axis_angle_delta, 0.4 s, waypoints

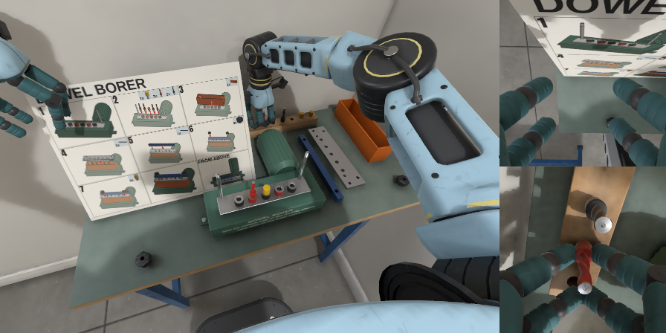R 620 -201 847, 0 0 -100, -97 -25 0, 8, tips 19 -11 131, 19 13 131, -19 6 128, -19 -7 128. L 510 240 1054, 0 0 -100, 0 -100 0, 45, tips 19 30 131, 19 -30 131, -19 -30 131, -19 30 131. Base. Head -17 52. Camera 127 -21 1295, 59 -18 -79, -29 -96 0

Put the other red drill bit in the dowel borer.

right position: -0.9 -0.2 9.3; rotation: 0.00 0.00 1.00 16.5; gripper: 0.0; thumb: 0.0 0.8 -0.3; index: 0.0 -1.4 -0.6; middle: 0.0 -0.5 -0.3; ring: 0.0 0.5 -0.2
left position: 0.0 0.0 0.0; rotation: 0.33 -0.94 -0.05 0.1; gripper: 4.5; thumb: 0.0 0.0 -0.1; index: 0.0 0.0 0.0; middle: 0.0 0.0 0.0; ring: 0.0 0.1 0.0
base: 0.0 0.0 0.1
head: 0.1 0.0
